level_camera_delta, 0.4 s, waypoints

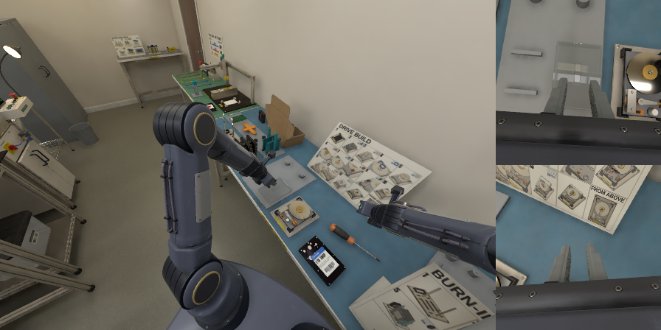R 468 587 326, 30 77 56, 88 0 -47, 20. L 110 609 492, 48 82 31, 54 0 -84, 30. Camera 736, 0 71 70, 100 0 0

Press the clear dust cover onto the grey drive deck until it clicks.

R540490499501500499500 L500500500
